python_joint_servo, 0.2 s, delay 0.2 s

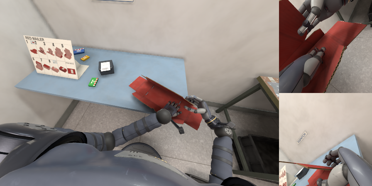R joints -10 13 16 100 108 -60 -11, 455 -195 914, 12 99 -7, 97 -10 23, 44, tips 15 17 124, 21 76 126, 4 76 125, -13 77 121, -27 79 109. L joints 11 -3 -54 101 -11 -73 22, 405 -121 782, 9 2 -100, -84 54 -7, 30, tips 55 -104 74, 27 -143 96, 4 -154 102, -18 -145 97, -40 -123 85. Torso joints 705. Base. Camera 118 19 1406, 56 14 -82, 24 -97 0
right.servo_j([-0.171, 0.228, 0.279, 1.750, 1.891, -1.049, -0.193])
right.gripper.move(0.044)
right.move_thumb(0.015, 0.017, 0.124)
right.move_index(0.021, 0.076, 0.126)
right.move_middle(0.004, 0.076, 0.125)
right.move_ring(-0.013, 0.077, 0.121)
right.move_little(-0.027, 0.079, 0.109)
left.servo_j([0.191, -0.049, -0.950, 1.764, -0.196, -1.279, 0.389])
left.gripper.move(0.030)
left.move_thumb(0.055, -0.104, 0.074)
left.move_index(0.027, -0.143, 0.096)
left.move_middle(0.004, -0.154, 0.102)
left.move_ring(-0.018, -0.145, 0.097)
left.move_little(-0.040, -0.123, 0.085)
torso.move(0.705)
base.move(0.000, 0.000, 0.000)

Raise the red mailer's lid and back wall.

right.servo_j([-0.123, 0.294, 0.251, 1.742, 1.855, -1.005, 0.029])
right.move_thumb(0.015, 0.017, 0.125)
right.move_index(0.021, 0.076, 0.125)
right.move_ring(-0.013, 0.076, 0.121)
right.move_little(-0.027, 0.079, 0.110)
left.servo_j([0.208, -0.066, -0.940, 1.722, -0.154, -1.323, 0.366])
left.gripper.move(0.015)
left.move_index(0.027, -0.144, 0.096)
left.move_middle(0.009, -0.134, 0.119)
left.move_ring(-0.018, -0.144, 0.097)
